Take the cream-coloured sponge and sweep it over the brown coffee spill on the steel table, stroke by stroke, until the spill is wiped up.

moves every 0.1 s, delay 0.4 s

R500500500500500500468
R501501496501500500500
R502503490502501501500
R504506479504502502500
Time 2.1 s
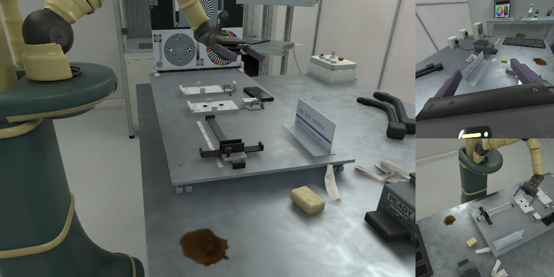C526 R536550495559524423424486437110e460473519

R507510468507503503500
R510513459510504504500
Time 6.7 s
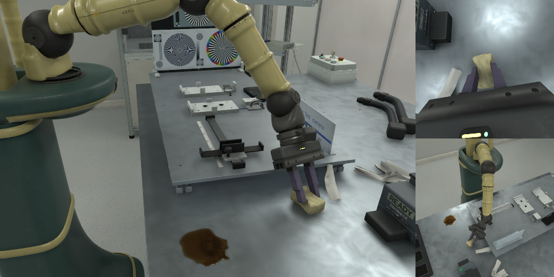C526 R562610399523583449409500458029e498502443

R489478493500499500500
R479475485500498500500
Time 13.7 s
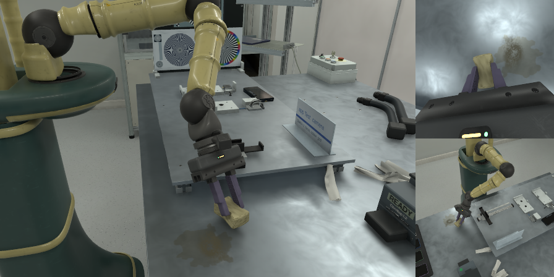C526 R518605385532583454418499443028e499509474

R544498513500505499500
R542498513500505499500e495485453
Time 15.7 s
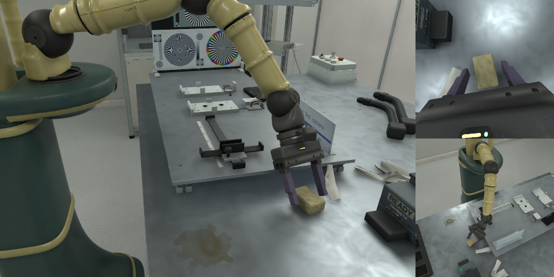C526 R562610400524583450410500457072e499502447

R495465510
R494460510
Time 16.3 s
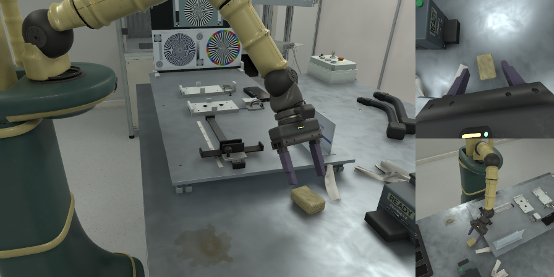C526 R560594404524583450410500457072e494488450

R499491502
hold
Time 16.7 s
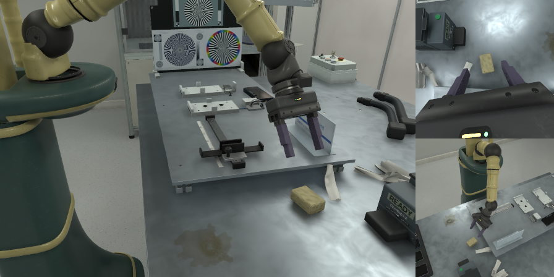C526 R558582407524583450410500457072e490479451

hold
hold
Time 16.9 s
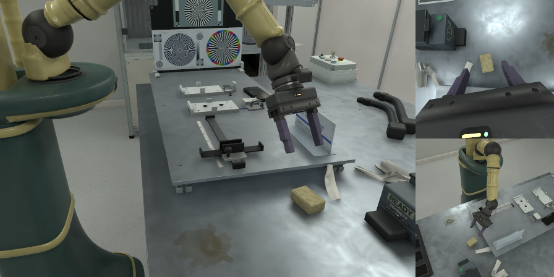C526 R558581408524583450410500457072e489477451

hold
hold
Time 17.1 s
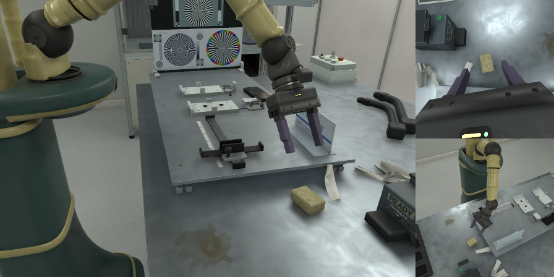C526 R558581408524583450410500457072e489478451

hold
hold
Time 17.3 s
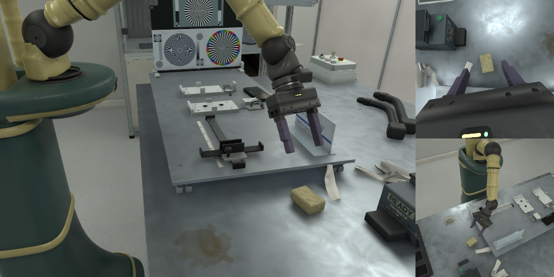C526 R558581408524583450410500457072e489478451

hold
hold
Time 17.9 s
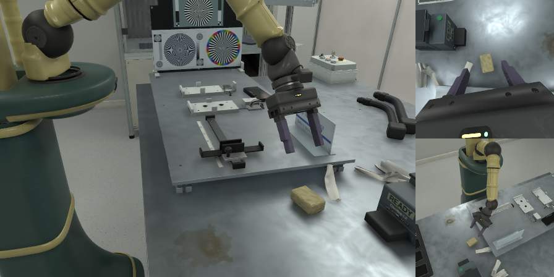C526 R558581408524583450410500457072e489478451

hold
hold
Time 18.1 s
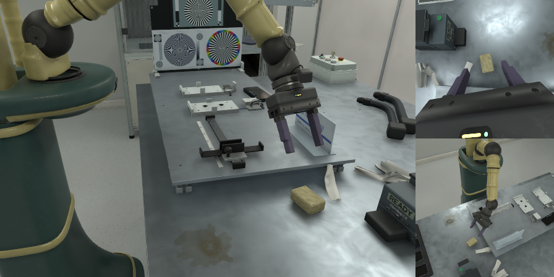C526 R558581408524583450410500457072e489478451

hold
hold
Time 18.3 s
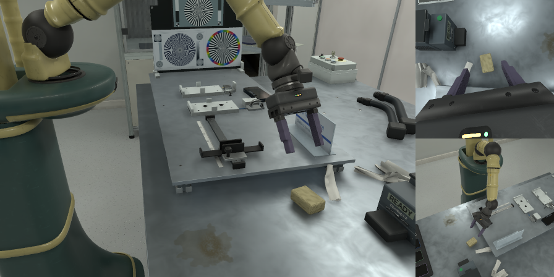C526 R558581408524583450410500457072e489478451

done
